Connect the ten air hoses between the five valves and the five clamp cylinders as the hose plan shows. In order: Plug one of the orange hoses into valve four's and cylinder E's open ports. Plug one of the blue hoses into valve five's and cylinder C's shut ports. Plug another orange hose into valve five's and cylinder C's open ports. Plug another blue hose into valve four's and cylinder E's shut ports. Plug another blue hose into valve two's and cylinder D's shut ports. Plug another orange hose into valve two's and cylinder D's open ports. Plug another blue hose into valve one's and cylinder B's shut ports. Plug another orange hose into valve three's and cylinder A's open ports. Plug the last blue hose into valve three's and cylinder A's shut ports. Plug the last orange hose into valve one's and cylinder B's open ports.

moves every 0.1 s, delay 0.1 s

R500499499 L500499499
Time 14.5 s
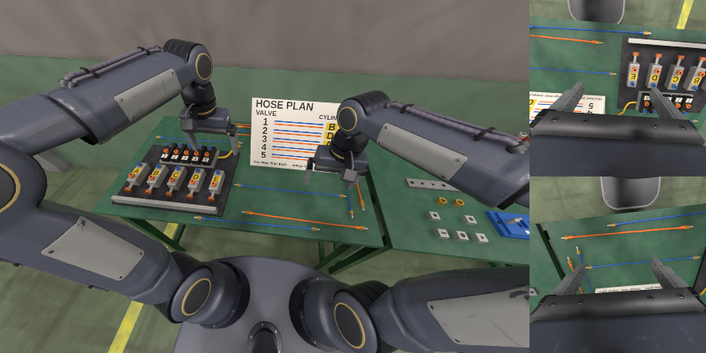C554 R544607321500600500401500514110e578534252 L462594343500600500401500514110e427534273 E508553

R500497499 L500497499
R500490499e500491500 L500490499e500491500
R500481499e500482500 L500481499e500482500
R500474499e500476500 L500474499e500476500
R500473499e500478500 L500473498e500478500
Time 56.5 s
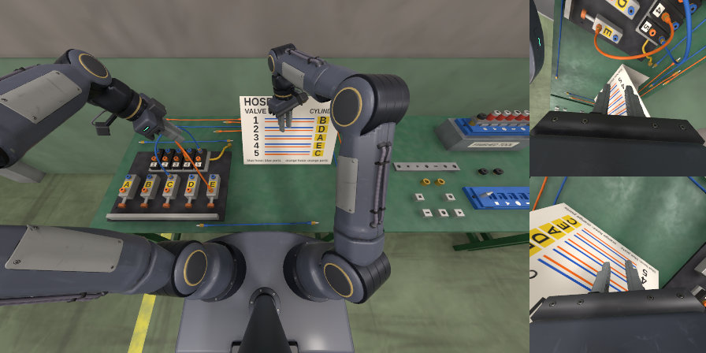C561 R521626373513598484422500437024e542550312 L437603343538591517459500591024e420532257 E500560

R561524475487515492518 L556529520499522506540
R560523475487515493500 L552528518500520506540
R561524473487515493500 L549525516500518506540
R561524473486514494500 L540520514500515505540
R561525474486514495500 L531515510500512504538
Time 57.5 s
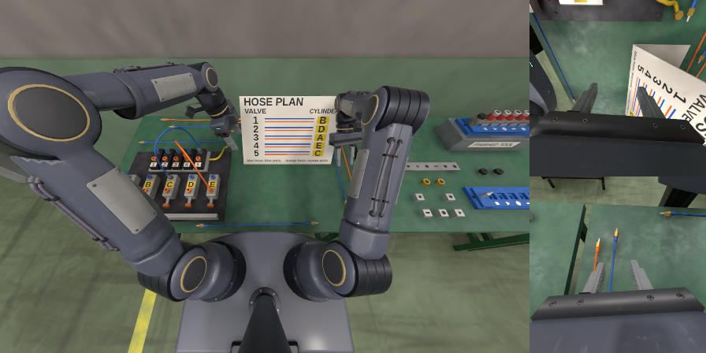C561 R582651348510574434401500485042e565564322 L473623357527596498507500600066e430537290 E500560

R534526480492508499500
R521522484495505499500
R512519488497503499500
R505514492
R501509495
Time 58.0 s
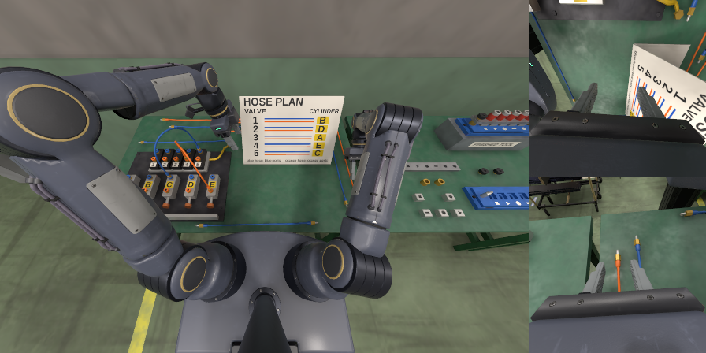C561 R597664339501564423400500498042e574577327 L473623356527596498507500600066e430537290 E500560

R500504497
hold
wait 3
R499499499 L499500499
R498499499 L498500499
hold
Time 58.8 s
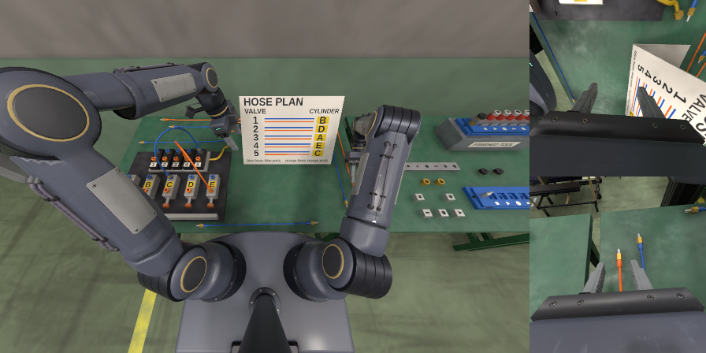C561 R598667338501564423400500498042e574578327 L473623357527596498507500600066e430537290 E500560

hold
hold
R500502496500500500480
R499506492
R499512487500501500500
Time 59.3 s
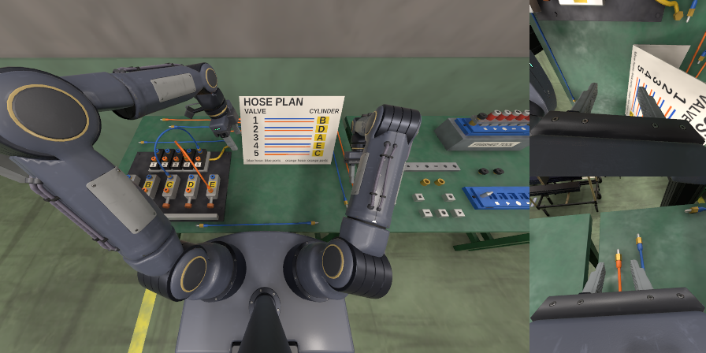C561 R597667337501564423400500498042e574578327 L473623357527596498507500600066e430537290 E500560

R499516484
R500517486500501500500
R500515491
R500511495
R499506497
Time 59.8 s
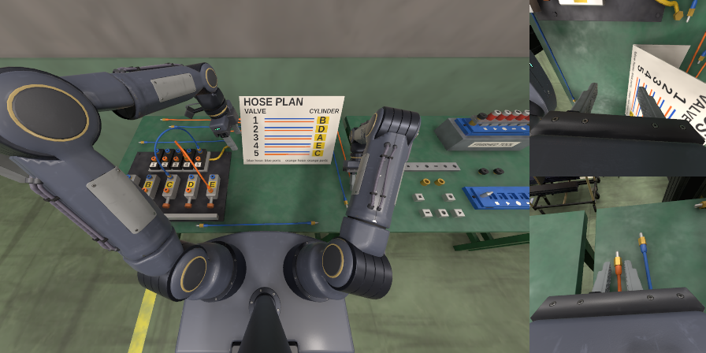C561 R597675331500564423400500500022e575579328 L473623357527596498507500600066e430537290 E500560

R499502498
hold
hold
R500499499500500500478
hold
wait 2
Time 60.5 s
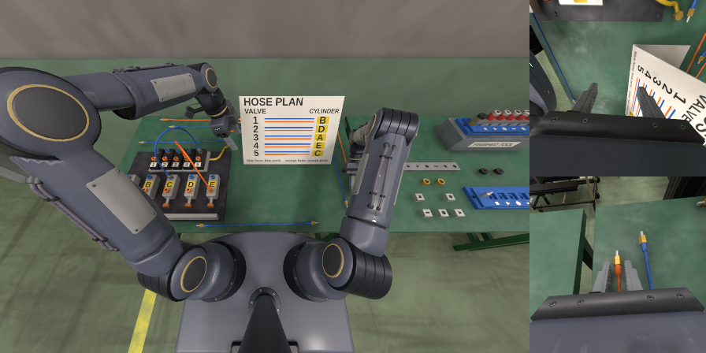C561 R597676331500564423400500500022e576580328 L473623357527596498507500600066e430537290 E500560

hold
hold
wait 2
R499496499 L505500498500503501500
R499492498501500500500 L512500497500506503500
R498488492503500500500 L523500496501511506500
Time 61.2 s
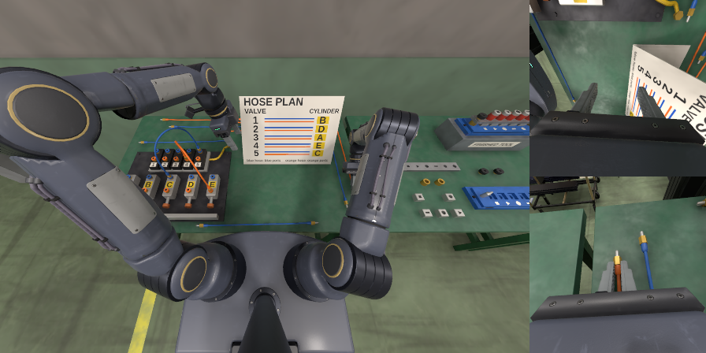C561 R597676331500564423400500500010e576580328 L474623356527596498508500600066e430537290 E500560

R497484484504499500500 L533500495502516509500
R496479475507498500500 L544501494504521512500
R494477466509497500500 L552502493505525513500
R492475456512496501500 L559502492507528514500
R491476448514496501500 L561502492508529514500e554508511
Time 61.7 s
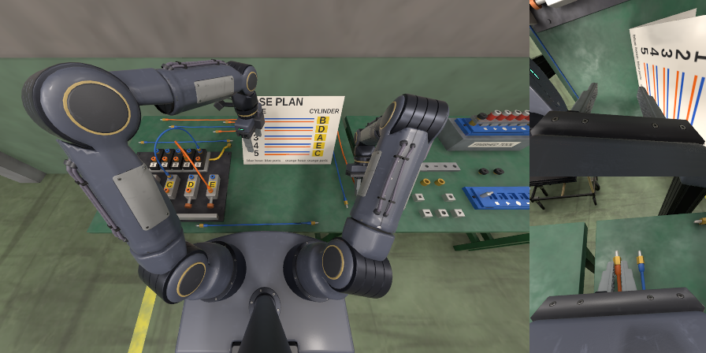C561 R596668321502571430400500497010e575563318 L492624354509600497539500592066e443539297 E500560

R494479443515497501500 L562503493510530514500
R498482442515497501500 L562506494512530513500
R505486442515498501500 L563509495514530511500
R511490442515498501500 L564512496515530509500
R517494442514500501500 L564516497515531507500
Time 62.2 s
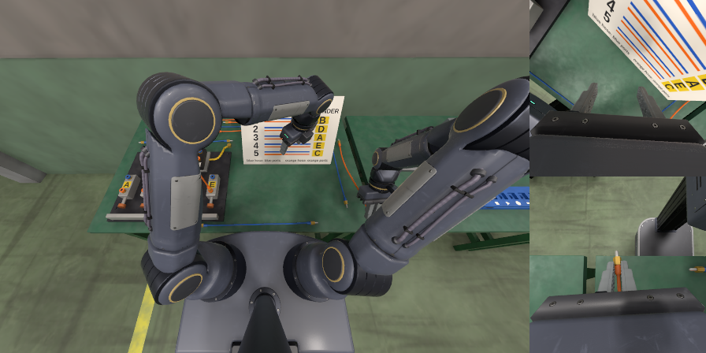C561 R594658294505587452400500491010e577539286 L524627352487598516580501560066e471544300 E500560

R522496443513501501500 L564520498516532506500
R523498449512501501500 L563522498517531504500
R521499456510500501500 L563522499518531502500
R516499466508500500500 L563522500518531499500
R513499474506501500500 L564524499518532498500
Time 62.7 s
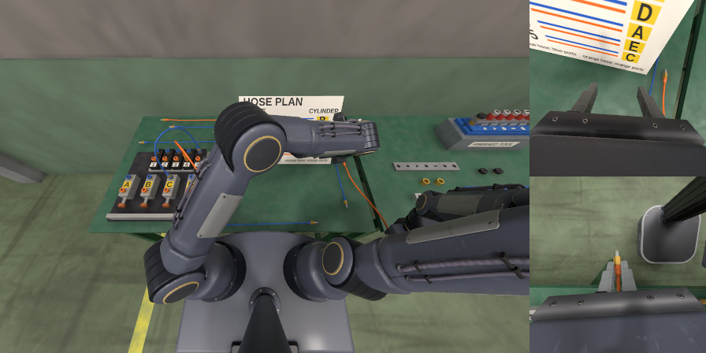C561 R605657267502596473400499491010e577532255 L557637351495587549600501509066e494554296 E500560

R507499484 L562523499517531496500
R504499492501500500500 L558523500515529495500
L549523502512524494500
L540524503510519495500
L528520505507513496500
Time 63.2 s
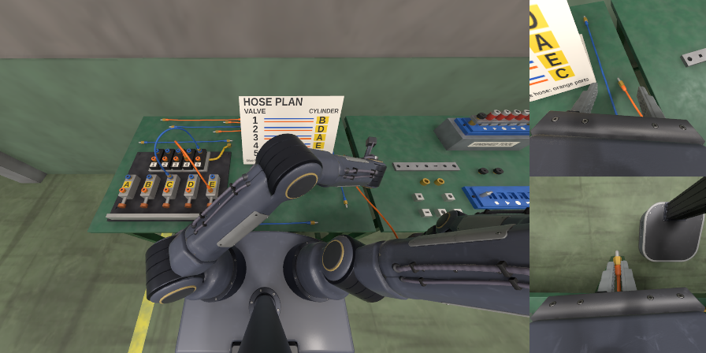C561 R609657260501598479400500492010e575532250 L589649351529570565591501459066e509566291 E500560

L518517505504508497500
L508512505501504497500
L502509504
hold
hold
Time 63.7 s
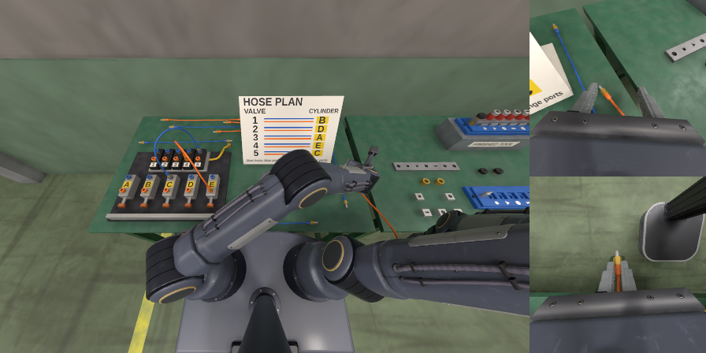C561 R609657260501598479400500492010e575532250 L598658353541565565585500447066e514575290 E500560

hold
L499499500
hold
L499500499500500500469
L498504500500496501500
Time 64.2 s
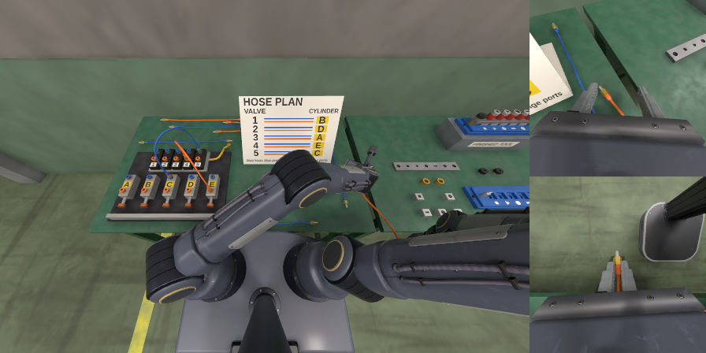C561 R609657260501598479400500492010e575532250 L598658354541565564585500447066e515575291 E500560

L496511502499491501500
R499499499 L493520505497486501500
L492527509496482501500
L493528510497484501500
L496525509498490501500
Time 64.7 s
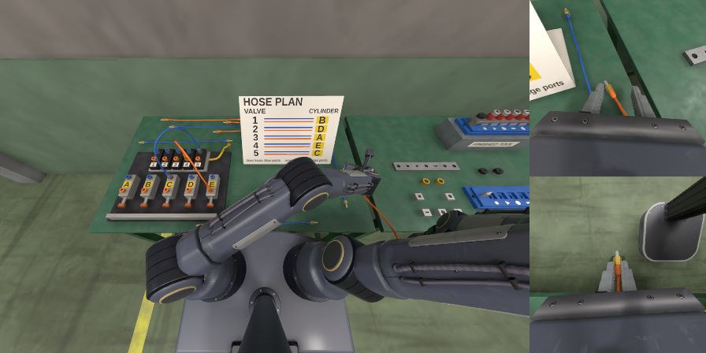C561 R609657260501598479400500492010e575532250 L596666356528568568593499463038e518584292 E500560

L498518507
L499514505500498500500
L500509502
L500505501500500500465
hold
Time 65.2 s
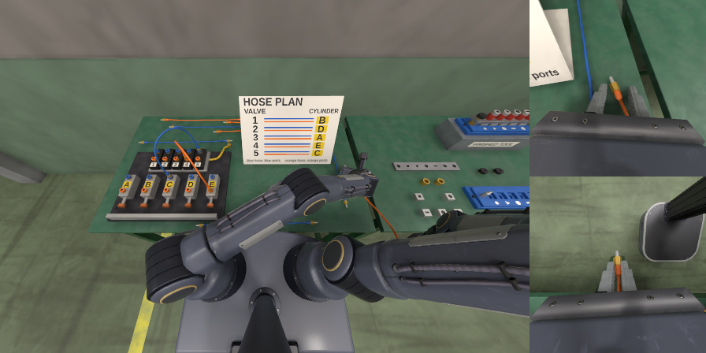C561 R609657260501598479400500492010e575532250 L595676360520569569596500473035e521596293 E500560

hold
hold
hold
hold
hold
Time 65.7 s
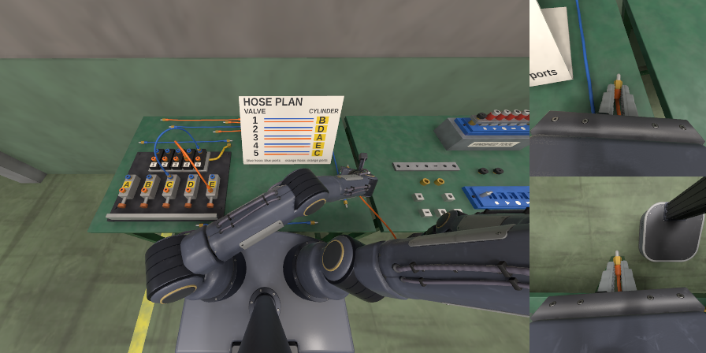C561 R609657260501598479400500492010e575532250 L595676360520569569596500472010e521596293 E500560

hold
hold
hold
R497497501 L499496499
R495494503500499499500 L498492499
R491489507 L494485498500499500500
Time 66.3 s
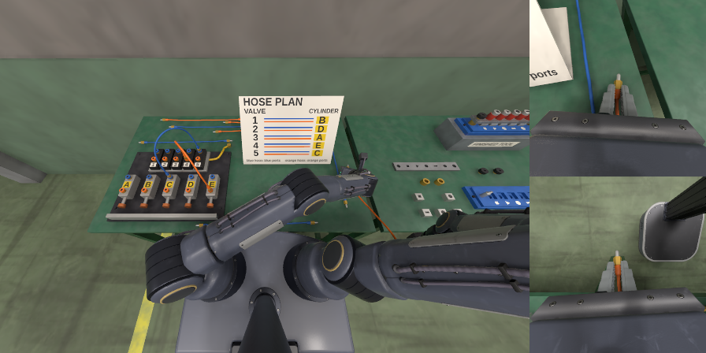C561 R608656260501598479400500492010e575532249 L595676360520569569596500472010e520596293 E500560

R487486511499498500500 L487480497500497500500
R484482515498497500500 L476475495499493500500
R482479517498496500500 L466472493498490501500
R480476519498496500500 L455469491497487501500
R479475520498497500500 L447468488497485501500
